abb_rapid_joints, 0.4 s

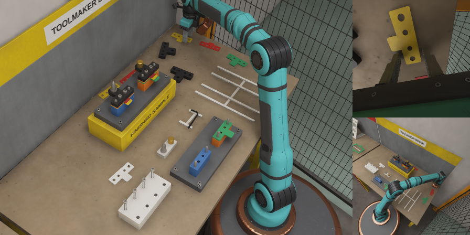R joints 38 19 85 0 76 144, 682 -481 18, 0 1 -100, -4 -100 -1, 44. Camera 147 1043 1292, 22 -62 -76, -91 -41 7
MoveAbsJ [37.8,19.4,84.7,0.3,75.9,144.2], vmax, fine, tool0;
g_MoveTo 44.3;

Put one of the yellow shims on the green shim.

MoveAbsJ [37.8,19.5,85.1,0.3,75.5,144.2], vmax, fine, tool0;
